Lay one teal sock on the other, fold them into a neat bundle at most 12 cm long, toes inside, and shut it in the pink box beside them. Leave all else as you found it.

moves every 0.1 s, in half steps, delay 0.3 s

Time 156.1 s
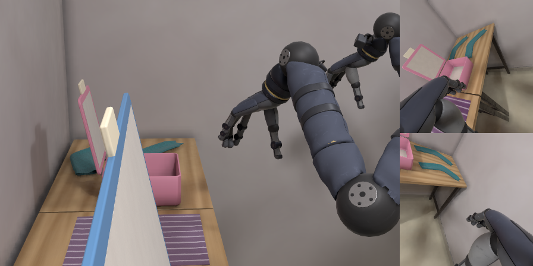C516 R592576587500600500429500570096t515488623i521606624m504606625r487607622l472604602e661589567 L530586514500600500571500430096t515512623i521394624m504394625r487393622l472396602e564582432

hold
R500494500 L500494500
R500480500e500482500 L500480500e500482500
R500464500e500464500 L500462500e500464500
R502452500e498454502 L500450500e498454500
R502448500e496454504 L502448500e496456504
R500452500e496456502 L500454500e498458502
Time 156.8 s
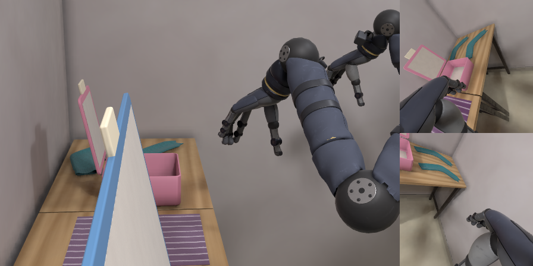C516 R592573587500600500429500570096t515488623i521606624m504606625r487607622l472604602e661587568 L529583514500600500571500430096t515512623i521394624m504394625r487393622l472396602e564580432

R500464500e502462498 L500464500e502460498
R500480500e511472495 L500478500e507468493
hold
hold
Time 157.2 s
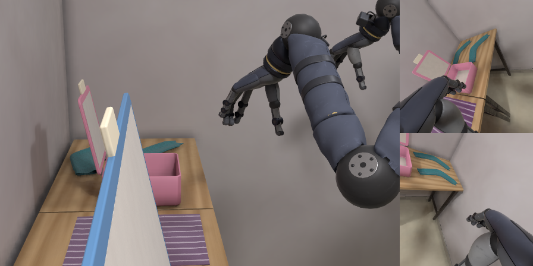C516 R592563587500600500429500570096t515488623i521606624m504606625r487607622l472604602e660577568 L529572514500600500571500430096t515512623i521394624m504394625r487393622l472396602e563571433

L500502500
hold
hold
R511504491500498500500t500508501i500492501m500492500r500492500l500494503e513502509 L514500503500498500500t500492501i500508501m500508500r500508500l500506503
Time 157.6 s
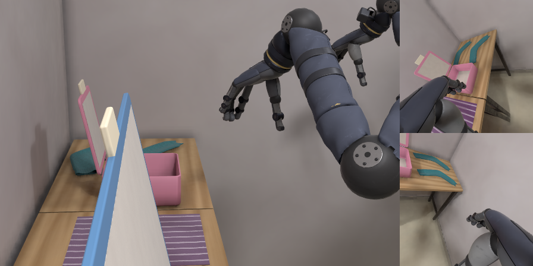C516 R592562587500600500429500570096t515488623i521606624m504606625r487607622l472604602e661574567 L530571514500600500571500430096t515512623i521394624m504394625r487393622l472396602e564567432

R520510484t500511501i500488501m500488500r500488500l500491505e530504521 L525504509500496500500t500489501i500512501m500512500r500512500l500509505
R528516481500496500500t500511501i500487501m500488500r500488500e540506524 L537508514500494500500t500488501i500513501m500512500r500512500
R532518477500494500500t500512500i500489500m500488500r500488500l501494503e544508522 L545508515500494500500t500488500i500511500m500512500r500512500l501506503
R535522473500494500500t500512500i500488500m500488500r500488500l501492503e548510521 L551510515500494500500t500488500i500512500m500512500r500512500l501508503
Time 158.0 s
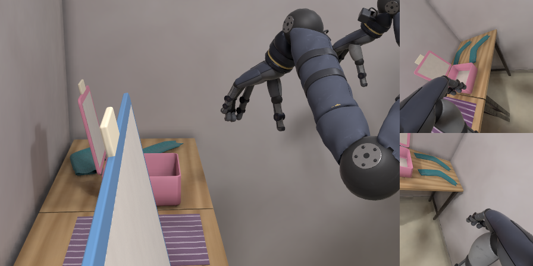C516 R593562586500600500428500570095t515492624i521601625m504602625r488602622l472601604e662574568 L531571514500600500572500431094t515508624i521399625m504398625r488397622l472399604e564567432

R539524470500494500500t500512500i500489500m500488500r500488500l501490502e553510517 L555512518500492500500t500487500i500511500m500512500r500512500l501510502
R542526466498492500500t500502500i500499500m500497500r500494500e552514505 L559514518500492500500t500498500i500501500m500503500r500506500
R544526466498492500500t500510500i500496500m500498500r500495500l500492500 L560512518500492500500t500490500i500504500m500502500r500505500l500507500
R546526464500492500500t500502500i500496500m500497500r500497500l499498500 L560512518500492500500t500499500i500504500m500503500l499502500
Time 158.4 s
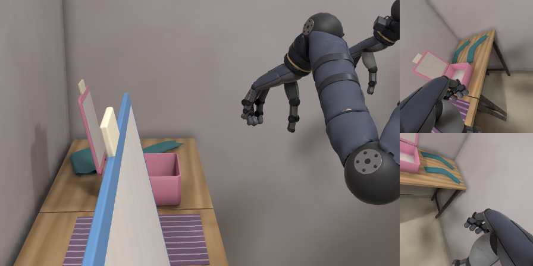C516 R600566581500600501426500567064t515507624i521585626m504586625r488587622l473591608e672576573 L541573517500600500575500434063t515493624i521415626m504414625r488413622l473409608e567570435

R546526464500492500500t500504500i500495500m500495500r500496500l500496500 L560512518500490500500t500497500i500505500m500505500r500504500l500504500
R544526466500492500500t500502500i500497500m500495500l500498500 L559514518500490500500t500499500i500503500m500505500l500503500
R543524468500494500500t501514498i500493499m500497499 L556512520498492500500t501486498i500506499m500503499
R539522470498494500500t500502500i500499500m500499500 L551512517498494498500t500498500i500501500m500501500
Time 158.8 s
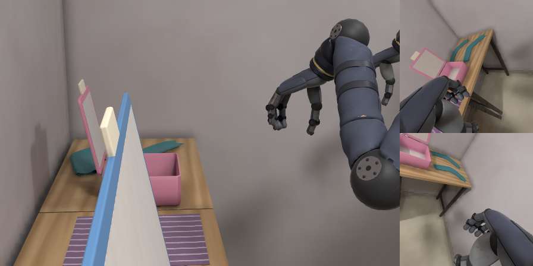C516 R610572573500600500422499562052t515514625i521580626m504582625r488580622l472583609e683580572 L553576521500600500579501439051t515486625i521420626m504418625r488420622l472417609e571575440

R533520473498494498500 L545510515500494498500
R526516479 L537508512500494500500
R520512484500496500500 L529506511500496500500
R511508491 L516504506
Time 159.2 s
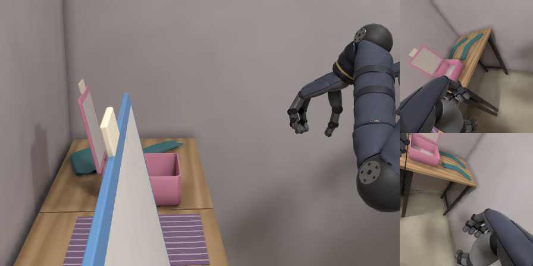C516 R618577566499600500419500558041t515521624i521575625m504578625r488578622l473581609e694583568 L565578525500600500583500444041t516479624i521424625m504422625r488422622l473420609e575579447

Rt500499500
L500500500
hold
hold
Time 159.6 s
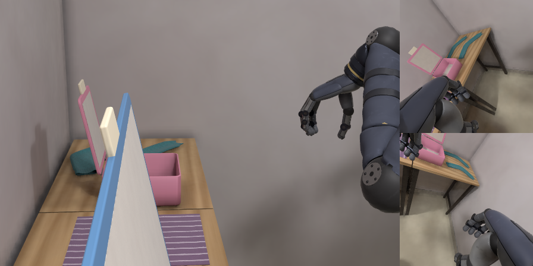C516 R622579564500600500417500556047t515517624i521577626m504578625r488578622l473581609e700584567 L570580527500600500584500446046t515484624i521423626m504422625r488422622l473420609e578581451

Re494512475
Re489522447
Re485524432
R500500498e485520432
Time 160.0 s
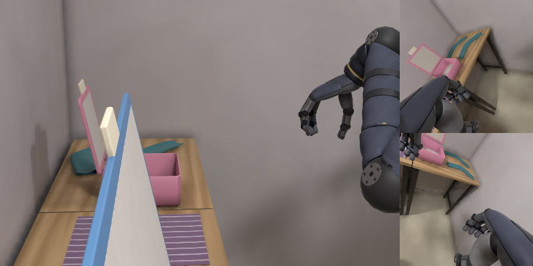C516 R622579564500600500417500557047t515516624i521577626m504578625r488578622l473581609e700584567 L570580527500600500584500446046t515484624i521423626m504422625r488422622l473420609e578581451

Re489514453
hold
hold
hold
